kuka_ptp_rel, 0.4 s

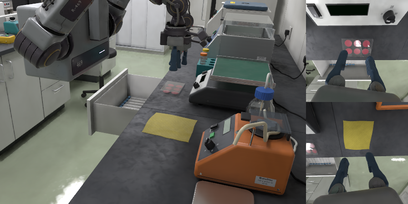R joints 145 -6 57 90 48 -54 -4, 354 12 1071, 0 0 -100, 24 -97 0, 42. L joints 156 8 -21 123 -2 -32 -36, 324 336 978, 0 0 -100, -26 -97 0, 44. Torso joints 474. Base. Camera 532 -871 1343, -24 88 -41, 96 28 4

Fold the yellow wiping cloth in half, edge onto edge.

R: PTP_REL {A1 -0.48, A2 2.92, A3 -1.33, A4 9.50, A5 -5.14, A6 6.92, A7 -9.47}
R: GRIP(28.1)
L: PTP_REL {A1 -0.65, A2 -5.70, A3 7.91, A4 4.93, A5 -2.09, A6 4.32, A7 -5.80}
L: GRIP(27.8)
